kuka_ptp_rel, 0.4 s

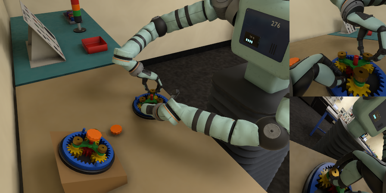R joints 50 49 -52 83 154 -127 -64, 383 -220 57, -11 6 -99, -86 50 13, 20, tips 12 22 104, 17 55 104, 3 55 104. L joints 50 14 -60 72 86 -41 32, 431 -147 17, -41 -56 -72, -80 60 -1, 0, tips 14 -30 104, 13 -48 106, 5 -37 63. Torso joints 331. Base. Camera 765 490 620, -35 -72 -60, -90 44 0

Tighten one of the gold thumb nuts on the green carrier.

R: PTP_REL {A1 -18.56, A2 8.67, A3 15.57, A4 16.15, A5 -22.03, A6 38.27, A7 15.06}
R: GRIP(4.2)
R: SET_thumb({thumb_x 0.6, thumb_y 1.4, thumb_z -0.2})
R: SET_index({index_x 0.7, index_y -2.7, index_z -0.3})
R: SET_middle({middle_x 0.9, middle_y -1.9, middle_z -0.1})
L: PTP_REL {A1 0.08, A2 0.06, A3 0.10, A4 -0.03, A5 0.23, A6 -0.13, A7 -0.08}
L: GRIP(18.1)
L: SET_thumb({thumb_x -1.4, thumb_y 0.6, thumb_z 0.6})
L: SET_middle({middle_x 0.0, middle_y 0.9, middle_z -0.7})
